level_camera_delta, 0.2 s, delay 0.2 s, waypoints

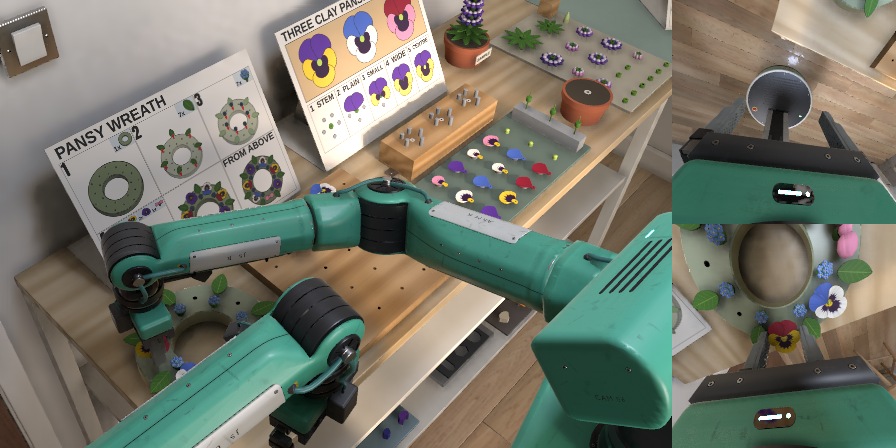R -244 946 640, -1 100 0, 53 0 -85, 44. L 8 787 419, 1 100 -1, 53 0 85, 110. Base. Camera 1019, 3 72 69, 100 -4 0

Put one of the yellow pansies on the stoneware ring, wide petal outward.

R500512501500499501490 L501500501500500501500 B501500500
